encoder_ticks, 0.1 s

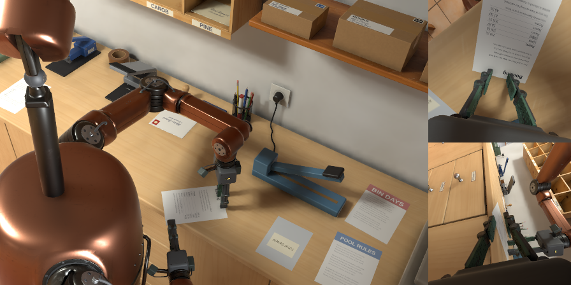R joints 61 43 -100 112 -115 -23 -102, 307 142 20, 2 100 -8, 0 8 100, 24. L joints 56 63 -50 106 -101 93 -131, 497 242 23, 0 0 -100, 1 100 0, 40. Torso joints 377. Camera 196 -804 1348, 17 69 -70, 98 -20 5
2744,2537,910,3323,737,1791,891,24,2687,2769,1482,3249,899,3109,562,40,377

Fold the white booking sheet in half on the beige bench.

2734,2515,879,3273,674,1704,937,24,2686,2768,1480,3250,898,3110,563,40,376
